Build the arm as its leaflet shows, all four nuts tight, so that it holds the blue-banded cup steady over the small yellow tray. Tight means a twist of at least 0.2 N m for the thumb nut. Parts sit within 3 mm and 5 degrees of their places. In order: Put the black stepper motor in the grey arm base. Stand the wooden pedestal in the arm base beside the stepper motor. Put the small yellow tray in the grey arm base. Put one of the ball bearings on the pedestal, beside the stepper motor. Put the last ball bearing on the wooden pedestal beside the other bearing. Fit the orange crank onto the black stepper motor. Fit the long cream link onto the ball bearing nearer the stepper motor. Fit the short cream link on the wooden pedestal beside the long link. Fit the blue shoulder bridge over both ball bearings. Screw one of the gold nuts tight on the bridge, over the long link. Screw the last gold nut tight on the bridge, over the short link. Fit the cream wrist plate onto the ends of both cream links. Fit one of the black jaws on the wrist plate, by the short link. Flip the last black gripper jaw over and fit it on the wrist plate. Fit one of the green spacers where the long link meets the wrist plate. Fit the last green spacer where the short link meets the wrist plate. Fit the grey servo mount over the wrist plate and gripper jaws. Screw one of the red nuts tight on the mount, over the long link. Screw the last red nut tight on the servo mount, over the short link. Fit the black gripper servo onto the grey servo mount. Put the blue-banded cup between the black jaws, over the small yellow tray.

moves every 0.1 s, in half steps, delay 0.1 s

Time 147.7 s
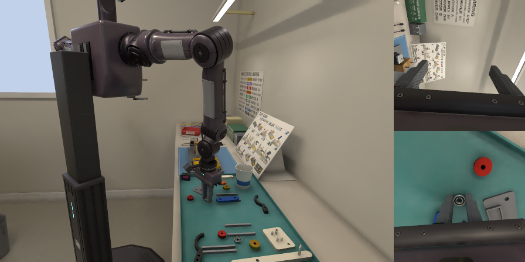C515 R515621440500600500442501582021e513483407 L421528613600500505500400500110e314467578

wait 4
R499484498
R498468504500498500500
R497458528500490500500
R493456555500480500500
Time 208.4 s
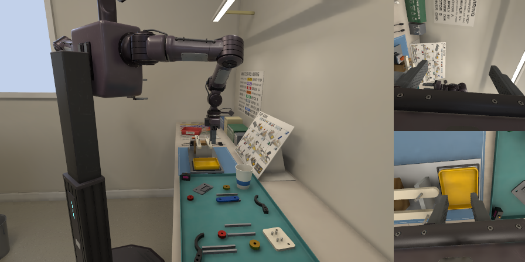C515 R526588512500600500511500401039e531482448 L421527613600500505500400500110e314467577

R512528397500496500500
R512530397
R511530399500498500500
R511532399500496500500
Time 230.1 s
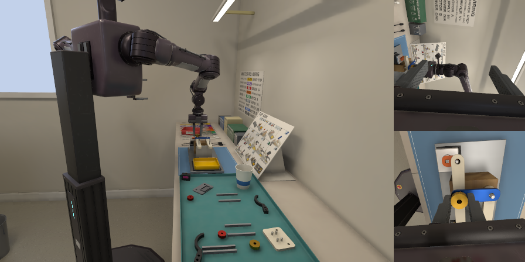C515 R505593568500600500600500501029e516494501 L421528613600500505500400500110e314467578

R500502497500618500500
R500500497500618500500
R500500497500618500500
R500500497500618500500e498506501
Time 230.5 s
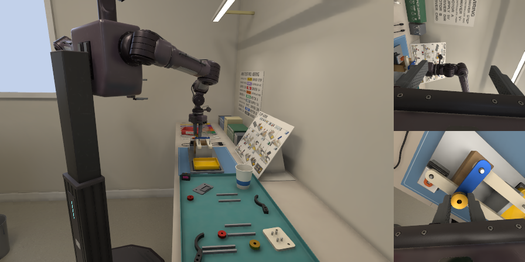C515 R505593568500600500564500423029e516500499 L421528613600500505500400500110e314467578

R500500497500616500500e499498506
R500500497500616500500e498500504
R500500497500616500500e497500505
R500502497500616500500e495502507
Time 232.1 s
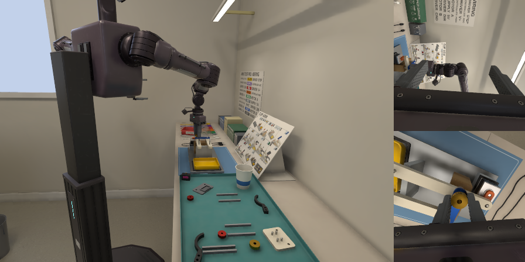C515 R505593567500600500447500585029e516503498 L421528613600500505500400500110e314467577

hold
hold
hold
hold
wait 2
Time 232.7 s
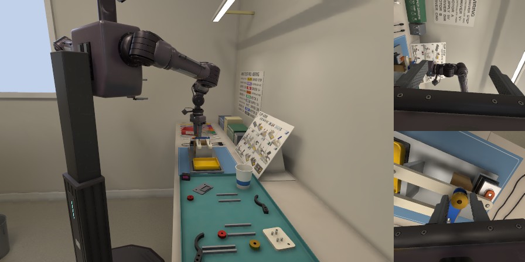C515 R505593567500600500447500585037e515503498 L421528613600500505500400500110e314467577

hold
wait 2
R499498496
R497498497
hold
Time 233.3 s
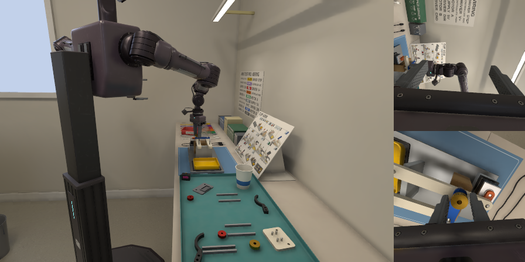C515 R505593567500600500447500585037e516503498 L421528613600500505500400500110e314467577

hold
hold
R500498497501454502500e501484507
R500498497501406502500
R502498496500388500500
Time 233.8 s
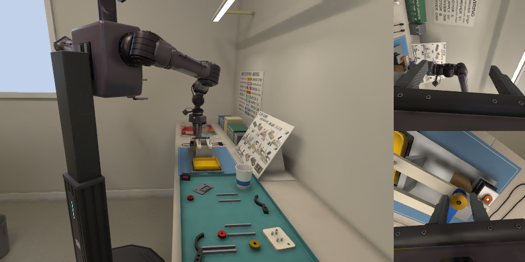C515 R505593568499600500428500569037e516502498 L421528613600500505500400500110e314467577

R502498496500388500500
R503498497502388499500e498472514
R502498496502386499500
R500498497500388500500
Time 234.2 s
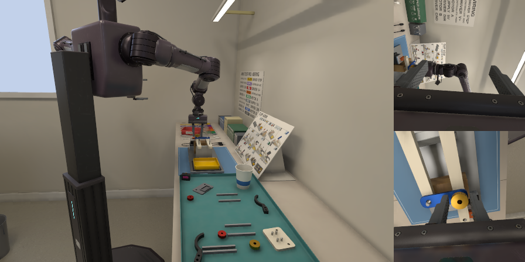C515 R505593567500600500402500480037e516494500 L421528613600500505500400500110e314467577

R500498497500388500500
R500498497500388500500e494470512
R499500496500388500500
R500498497500388500500
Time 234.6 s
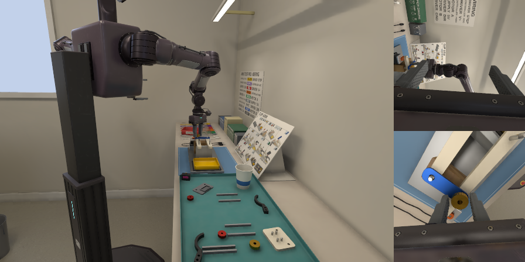C515 R505593567500600500441500419037e516490502 L421528613600500505500400501110e314467577

R500498497501388502500e490468516
R500498497501388502500
R499498496500388500500
R499498496500386500500e490486513
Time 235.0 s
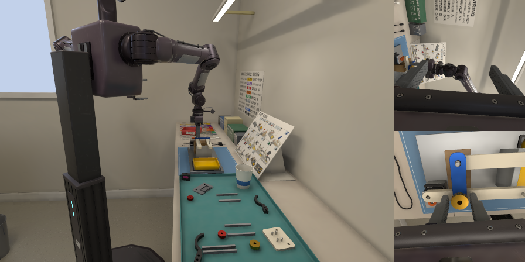C515 R505593567500600500523500403037e514483505 L421528613600500505500400500110e314467577

R500498497500386500500e497496505
R500498497503388500500e497500503 Le500506500
R499498496501388502500e498500504
R502498499500388500500e496500508
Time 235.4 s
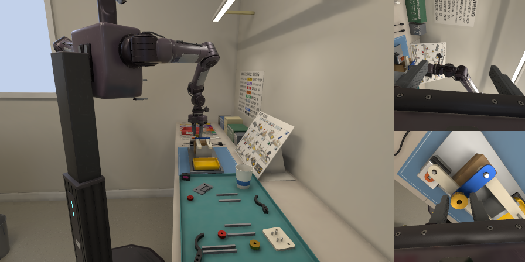C515 R505593568500600500593500463037e514480506 L421527613600500505500400500110e314467577

R499504496500388500500e497506505 Le501506504
R500496497501388502500e500502503
R502498496500396500493e497500505
R498502494500434500500
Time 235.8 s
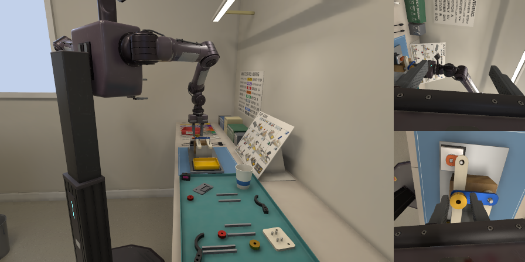C515 R505593568500600500594501535037e513480506 L421528613600500505500400500110e314467577

hold
hold
R502500496500500500500
R502500496502500499493
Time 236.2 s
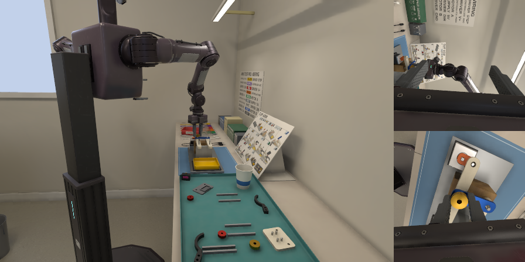C515 R505593567500600500585501553030e513480507 L421527613600500505500400500110e314468576

hold
R500500497500500500500
hold
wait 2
R500500497500546500500
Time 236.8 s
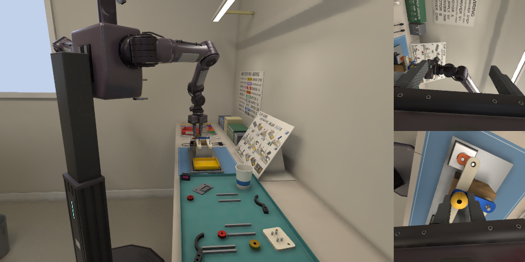C515 R505593567500600500585500553029e513480506 L421528613600500505500400500110e314468577

R500500497500592500500
R503500497500610500500
R503500497500610500500
R503500497500610500500
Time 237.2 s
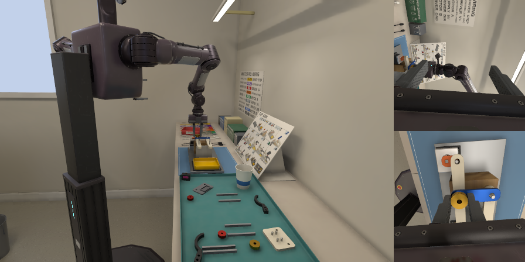C515 R505593567500600500600500501029e515485504 L421528613600500505500400500110e314468577

R503500497500610500500
R503500497500610500500
R503500497500612500500
R503500497500610500500e497524500
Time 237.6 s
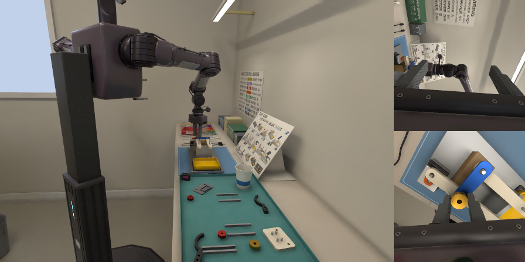C515 R505593567500600500568500427029e517492502 L421528613600500505500400500110e314468577

R503500497500610500500
R503500497500610500500
R502500496500612500500
R503500495499610498500
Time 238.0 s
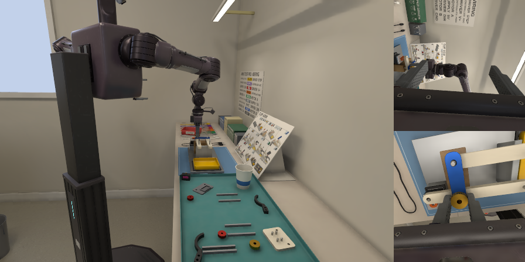C515 R505593567499600500481500402029e517499499 L421528613600500505500400500110e314468577

R503500495499610498500
R503500495500610500500e495510504
R502500496500610500500e497502505
R502500496500610500500e496500508
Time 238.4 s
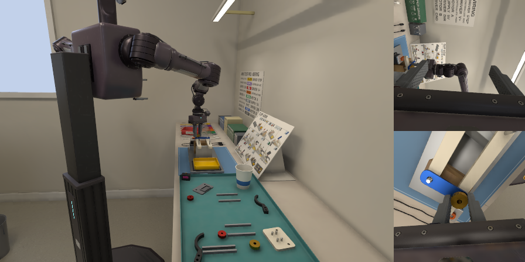C515 R505593568500600500415500448029e517502498 L421528613600500505500400500110e314468577

R502500496500610500500e497502505
R502500496500610500500e497498505
R502500496498610501500
R502500496498610501500e495500507
